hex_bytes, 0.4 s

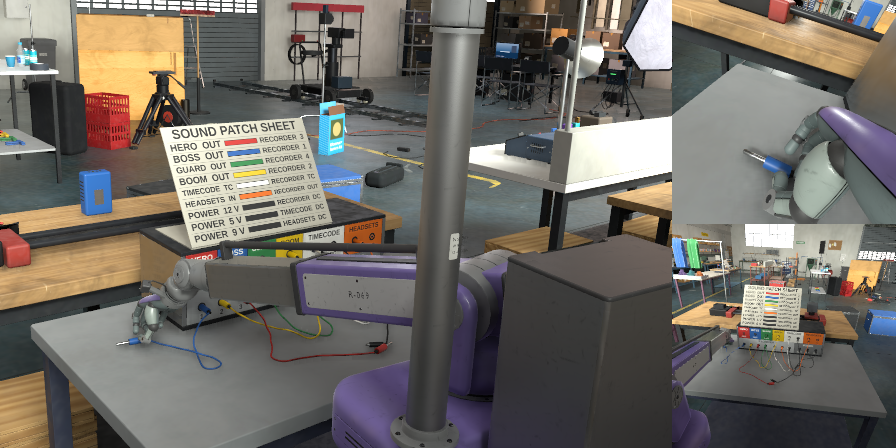R -424 740 1544, -33 92 -20, -53 0 85, 9, tips 17 28 104, 18 67 105, 6 36 87, -8 31 78, -18 33 70. Base. Camera 751, 1 28 96, 100 -4 0

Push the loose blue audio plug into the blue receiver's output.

7E480481F800800800E7F800800800800800800800800800800800800800800800800800800
